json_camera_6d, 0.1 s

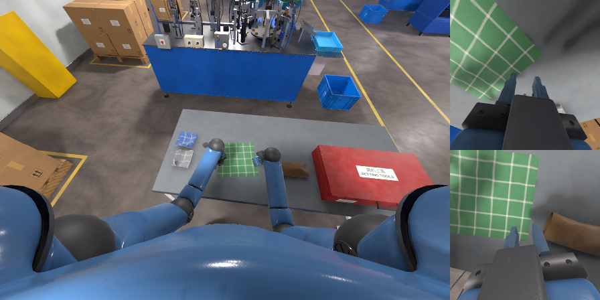R 193 69 882, -6 20 98, 94 -32 12, 31. L -46 90 908, -3 49 87, -81 50 -31, 36. Base. Head 0 58. Camera 1682, 0 -53 -85
{"right": {"position": [0.193, 0.069, 0.882], "rotation": [-0.336, -0.926, 0.169, 0.940, -0.320, 0.118], "gripper": 0.031}, "left": {"position": [-0.046, 0.090, 0.908], "rotation": [0.587, 0.715, -0.379, -0.809, 0.503, -0.305], "gripper": 0.036}, "base": [0.000, 0.000, 0.000], "head": [-0.001, 1.013]}

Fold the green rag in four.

{"right": {"position": [0.193, 0.063, 0.887], "rotation": [-0.194, -0.957, 0.217, 0.981, -0.182, 0.073], "gripper": 0.031}, "left": {"position": [-0.044, 0.084, 0.911], "rotation": [0.649, 0.668, -0.364, -0.760, 0.556, -0.337], "gripper": 0.036}, "base": [0.000, 0.000, 0.000], "head": [0.000, 1.013]}
